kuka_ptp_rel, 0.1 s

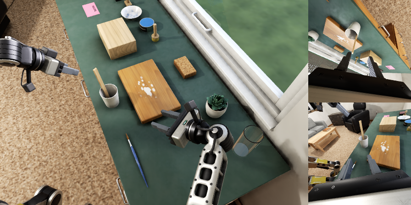R joints 50 71 -44 76 -41 79 -79, 480 -340 191, 23 87 -44, 97 -26 0, 44. L joints 91 24 -75 99 65 -81 61, 533 14 242, 54 -25 -80, 26 96 -12, 50. Torso joints 323. Camera 154 -461 829, 50 21 -84, 35 -94 -3

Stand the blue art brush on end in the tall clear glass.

R: PTP_REL {A1 0.54, A2 0.04, A3 0.08, A4 0.00, A5 -0.08, A6 0.33, A7 0.55}
L: PTP_REL {A1 1.49, A2 1.84, A3 0.28, A4 1.74, A5 1.93, A6 -0.66, A7 0.06}
SET_torso({t1 -4.5})
